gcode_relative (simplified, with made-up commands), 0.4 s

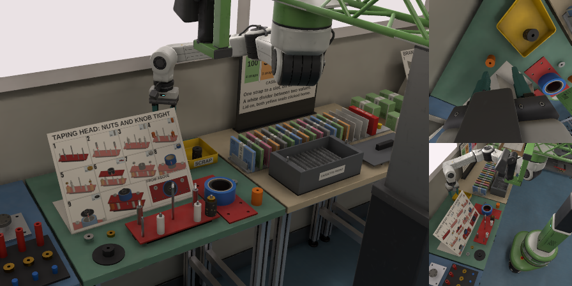R 883 86 179, 0 -1 -100, -61 -79 0, 50. Base. Camera -572 830 931, 74 -49 -46, -54 -84 4

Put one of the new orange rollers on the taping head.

G91 G1 X9.9 Y36.8 Z-51.7 A0.4 B0.0 C-11.5 S49.6
